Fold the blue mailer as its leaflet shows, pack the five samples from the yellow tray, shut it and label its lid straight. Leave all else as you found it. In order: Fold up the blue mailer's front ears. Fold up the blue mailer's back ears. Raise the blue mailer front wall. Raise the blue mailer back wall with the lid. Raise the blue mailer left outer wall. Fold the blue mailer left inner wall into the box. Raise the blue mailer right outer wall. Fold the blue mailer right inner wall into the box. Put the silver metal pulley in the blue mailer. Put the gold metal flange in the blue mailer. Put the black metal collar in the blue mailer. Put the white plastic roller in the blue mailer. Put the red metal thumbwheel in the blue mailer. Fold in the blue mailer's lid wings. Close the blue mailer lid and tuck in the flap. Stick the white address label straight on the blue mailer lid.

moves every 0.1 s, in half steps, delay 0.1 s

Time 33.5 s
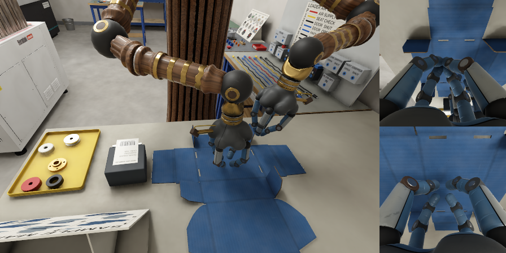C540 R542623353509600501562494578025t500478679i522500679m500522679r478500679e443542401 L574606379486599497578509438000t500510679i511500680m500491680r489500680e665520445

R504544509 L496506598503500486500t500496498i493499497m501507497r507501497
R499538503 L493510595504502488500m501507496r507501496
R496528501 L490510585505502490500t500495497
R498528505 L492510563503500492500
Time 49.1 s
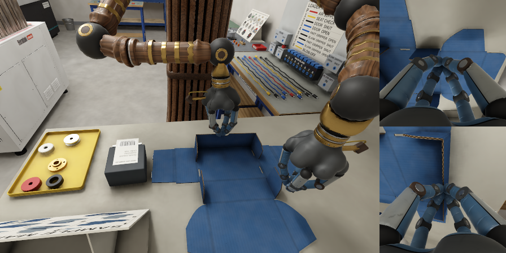C540 R538613380514598483563504577005t500490678i510502682m500514681r491502677e426546409 L582609321500600501578501437001t500510680i512500681m500489681r489499681e628513411

Ri493499496 Lt500494497r509500495
Rm499492495r503502499 Li492501495r509499495
Rt500502498 Lm501509494
hold
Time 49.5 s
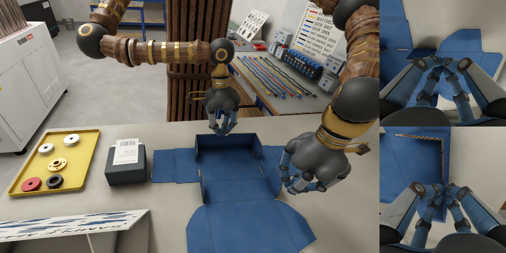C540 R538613380514598483563504577005t500490678i510502681m500514681r490502677e426546409 L582609321500600500578500437001t500510680i512500681m500489681r489499681e627513411

Rt500501499r503502500 Lm501509495r509500495
L500502500t500495496i492501496m501509495
Ri493498497 Lr508500495
Rm498492496r502502500
Lt500495497i493501496m501508495r508499496
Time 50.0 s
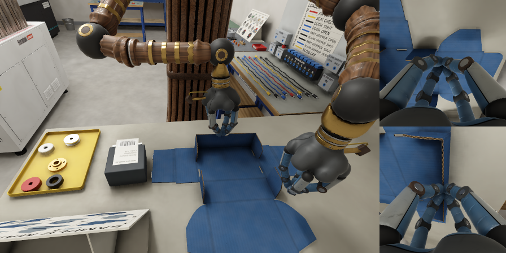C540 R538613380514598483563504577006t500489677i510502681m499514680r490502677e426546409 L582609320500600500578500437002t500511680i512500680m501489681r489500680e627513411

hold
Ri494498497m499492496 L501504502
Rt500501499 L501514502r507499496
L499530503m501508496
Rm499493496 L497546503t500495497i493501496
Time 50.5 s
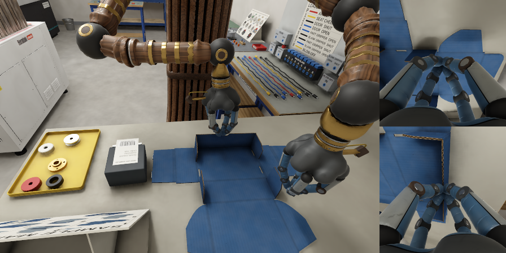C540 R538613380514598483563504577006t500489677i510502681m499514680r490502677e426546409 L582611321500600500578500437002t500511680i512501680m501489680r489499680e627514411

Rr502502500 L495544510r507498496
L494526524m502507496
Rr502501500 L498504533e527498515
L499482537497502499500t500496497r507499496e535490514
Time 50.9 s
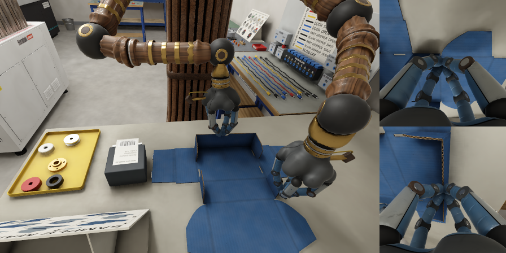C540 R538613380514598483563504577006t500489677i510502681m499514680r490502676e426546409 L581619324500600500578500437001t500511679i512501679m502490680r489499680e626519413

Rm500493496 L495472544497502499500i495501497e541490519
L494474552496500500500m500508499r507499496e548494525
L494478558494500500500m500506498e552496530
L494484562491500499500t500495497i496500497m500503497r506498496e551500534
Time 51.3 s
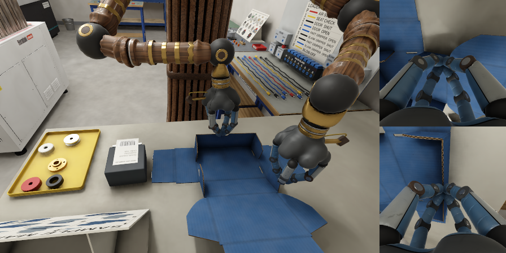C540 R538613380514598483563504577006t500489677i510502681m499514680r490502676e426546409 L581613332501600495578496437000t500512679i511503679m501493680r488501680e637516417

L492492565489500500500e550502537
L492498565487500499500t500495497i496500497
Ri494497497 L494504564487500499500m500502498r506498497
Rt500501499m499494497 L494512562487500501500r506499497
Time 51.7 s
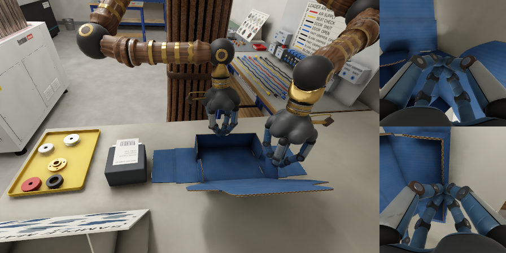C540 R538613380514598483563504577006t500489677i510502681m499514680r490502676e426546409 L579610345502599484577488438001t500512679i512503678m502491678r488500680e649516426

L492518559491500499500t500502500i503501501m499496501r499499500
Rr501501501 L495524553496500500500t500500499i501501501m499498501r501499500
L496524546t500503500i499501501m499495501r502499500
L496520540504500500500t500497496i496499496m500503496r506500495
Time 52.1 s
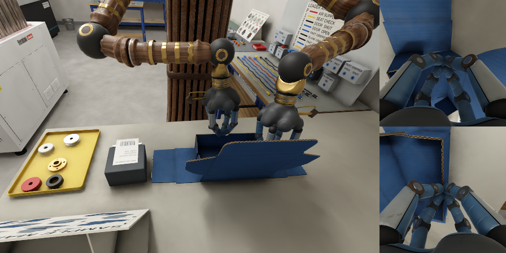C540 R538613380514598483563504577006t500489677i510502681m499514680r490501676e426546409 L578614357502597478578484439006t500514679i514503679m500488679r487499681e656519434

L495516532508500499500t500494496i492499494m499508494r510501493e498502501
L495512527513500501500t500493496i492499493m499510494r510500493e493498494
L496514519515500501500t500493497i491499495m499510495r510500494
L493520511515500501500t500493497i490499495m499510496r511500494
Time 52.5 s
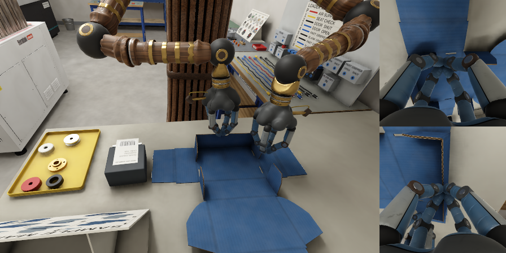C540 R538613380514598483563504577006t500489677i510502681m499514680r490501676e426546410 L578617364502599484578489438002t500513677i512502677m500491676r490501678e657521436

L492522507513500501500t500491496i488498494m500509496r513498493
Rm500494497 L496518506t500490495i487497493m500507497r516498491
L498518505t500492496i490497494m500503499r513498493
Lt500497499i498497499m501495504r505498498
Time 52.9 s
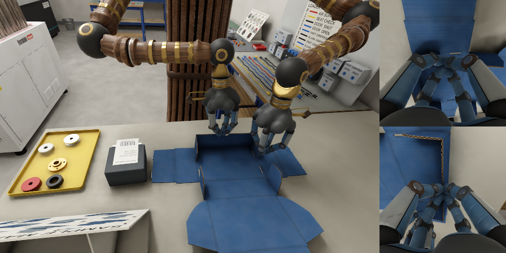C540 R538613380514598483563504577006t500489677i510502681m499514680r490501676e426546410 L576618364501600491578493437000t500513678i512504677m500497673r488503679e654521434

hold
Lr505498497
Lt500497498m502494504
Ri495497497
Lr506498497
Lt500496498
Rt500501499 Lm502493505
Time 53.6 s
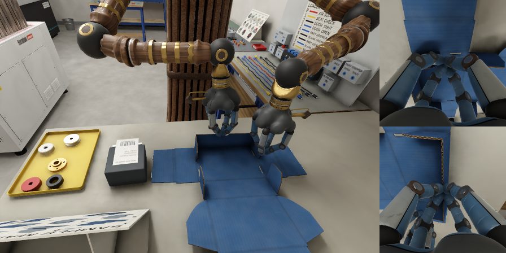C540 R538613380514598483563504577006t500488677i510502681m499514680r490501676e426546410 L576619364501600491578493437000t500514679i514504678m500499672r486503680e654521434

L498512505t500498499i498497499m502490505r504498498
Rr501502501 L498510505t500502499i502497500m502485506r498498498
L498504505t500505500i505497501m502482507r494498499
R497526499 L498498505i505497501m502481508
L497492503i504497501m503479510
R497526497 L499486503t500498500i499498500m502488506r501500500
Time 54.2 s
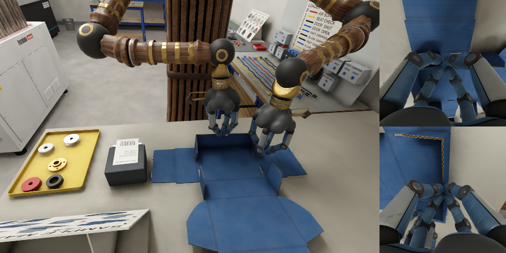C540 R539613380514598483563504577006t500488677i511502681m500514680r490502676e426546409 L576618365501600491578494437013t500519679i519502679m501486676r481501679e654521434

L500462496t500495500i495499500m500501501r504500500
Rr500501501 L501442487m499505499
Rm500495497 L503450458504500500500t500496500i494500499m499506499r504500500
L507476427506500500500t500496500i494500499m499505499r505500500e467476457
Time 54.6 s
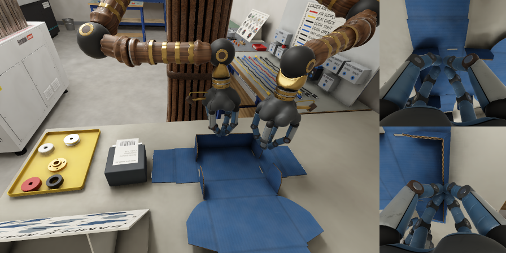C540 R538613380514598484563504577006t500488677i511502681m500514680r490502676e426546409 L577609363501600491578494437013t500514679i515500679m501482679r484501679e656517433

L508492407506500500500t500496500i494500500m499505500r505500500e454482451
L509498400507500502500t500495500i495500500m499505500r506499500e442490449
L511498400507500502500t500495500i494500499m500505500r506500499
L511496400506500500500t500494499m500506499r507500499
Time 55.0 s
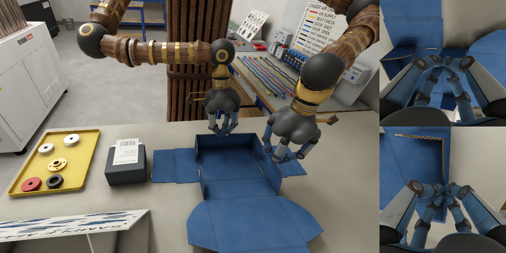C540 R538613379514598484563504577006t500489676i511502681m500515680r490502675e426546409 L579607342500600498578499437006t500511680i512500680m500486680r487500680e647513423

L510490415m500507499
L507482433m500504498r505500497
L505486462t500493496i490501495m500508496r509500495
L502494489t500492496
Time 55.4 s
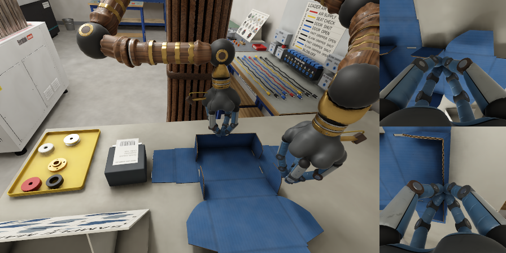C540 R538613379514598484563504577007t500489676i511503681m500515680r490502675e426546409 L581605325500600501578501437003t500510681i511499681m500488681r488500681e633512414

Rm499494497 Lt500493496
hold
hold
Rm499495497 Lt500494497i491501496
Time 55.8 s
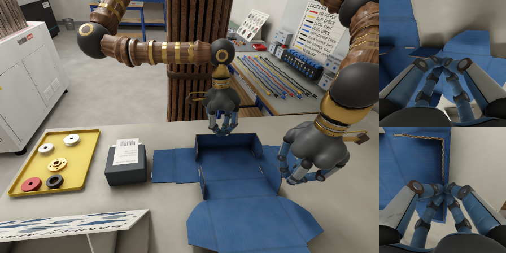C540 R538613379514598484563504577006t500489676i511502681m500515680r490502675e426546409 L582604325500600500578500437002t500510680i511499681m500488680r489499681e633512414

Lr508500496
Li492500496m500507496
hold
Lt500494496i492500495
hold
Lt500495497r507500496
L498506501t500495497i493500496m500507496
L498514501e489504493
L498530501i493499496e489510498
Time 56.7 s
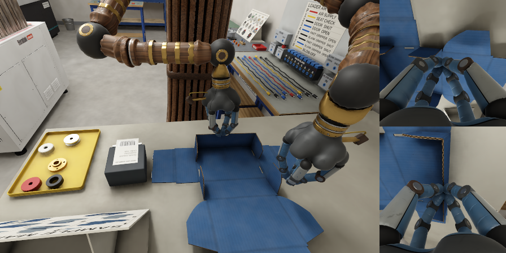C540 R538613379514598484563504577007t500489676i511503681m500515679r490502675e426546409 L581605325500600500578500437003t500510680i511499680m499488680r488499680e633512414

L499544503t500495497r507499496e484522497
L498544511m500506496e491524504
L498532522t500496497
L498512533498500501500i494499496m499506496
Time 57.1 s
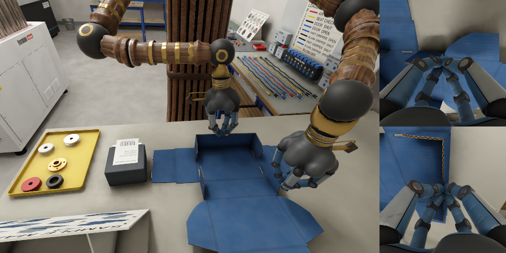C540 R538613379514598484563504577007t500489676i511503681m500515679r490502675e426546409 L581614327500600500578500437003t500510680i511498680m499487680r488499680e631515414

Rt500501500 L495492543494500500500r506499496
L496484551491500499500
L495488555489500498500e550496530
L495492555489500498500i495499498m499504498r506499497e549494533
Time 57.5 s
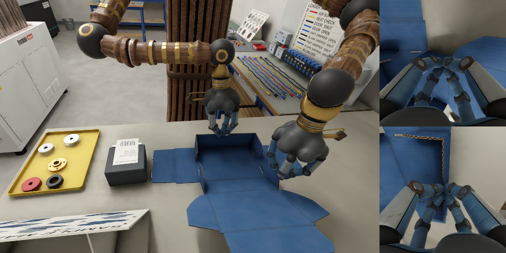C540 R538613379514598484563504577007t500489677i511503681m500515679r490502675e426546409 L580612335501600494578495437002t500510679i510499679m499489678r488500680e640516419

Rm500495497 L494498558487500499500i496500498
L494504558487500501500t500496498
L495510560489500500500
L493516556489500500500r506500497
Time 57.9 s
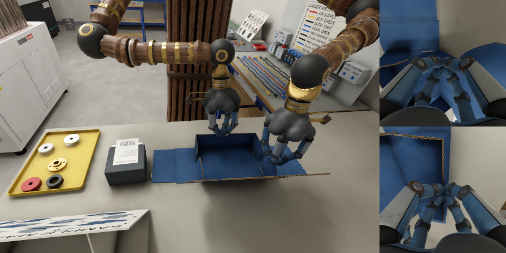C540 R538613379514598484563504577007t500489677i511503681m500515679r490502675e426546409 L579611347502599483578488438002t500510679i510499679m498489678r488500680e651516427

L494520552491500499500t500497497i496500497m499503498
L495524544
L495528538e504514511
L498526524502500499500e500510504
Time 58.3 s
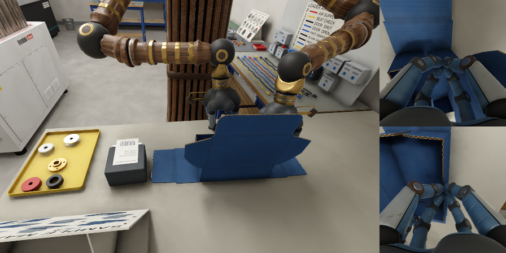C540 R538613379514598483563504577007t500489677i511503681m500515679r490502675e426546409 L578614357502597477578484439003t500511678i511499679m499489678r489501679e656519434

L499516509m498503498r505499497e496508500
Lt500494497i491500495m499507496r509499495e497502497
Lt500493497m499508496
Li490500496r510499496
